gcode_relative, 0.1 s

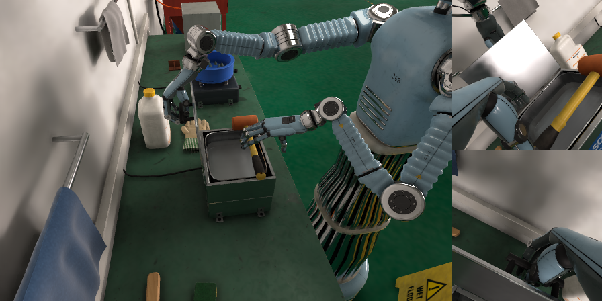R 706 -60 369, -39 23 -89, 91 0 -41, 0, tips 16 82 124, 24 90 126, 7 90 126, -11 90 121, -27 92 106. L 449 9 282, 11 -2 -99, -95 28 -11, 108, tips 16 -23 127, 25 -155 127, 7 -155 127, -12 -156 123, -28 -156 103. Camera 681 676 887, -11 -73 -67, -99 15 0

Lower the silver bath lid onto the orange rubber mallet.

T2 G91 G1 X-1.5 Y19.3 Z2.7 A-0.3 B-0.4 C-3.1 S108.0
